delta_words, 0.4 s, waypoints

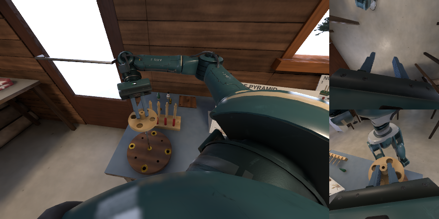R -79 276 267, 29 57 -76, -93 1 -35, 19. L -547 263 -183, 1 100 0, -59 0 -81, 50. Base. Head -43 43. Camera 547, 0 69 73, 100 0 0

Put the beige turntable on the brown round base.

R right 2 down 7 near 1 tipaway 0 close 8 L right 0
